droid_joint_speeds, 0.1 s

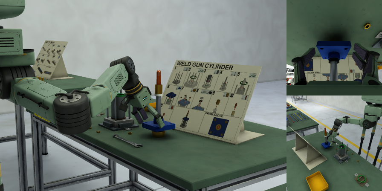R joints 89 81 -79 131 -110 81 -140, 678 -154 56, 51 0 -86, 0 100 0, 106. Torso joints 570. Base. Camera -196 -1355 408, 56 81 -17, 82 -57 0

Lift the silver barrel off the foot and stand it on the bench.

[-0.37, 0.42, 0.40, -0.15, 0.72, 0.45, 0.27, 0.11, 0.000, 0.000, 0.000, 0.00]
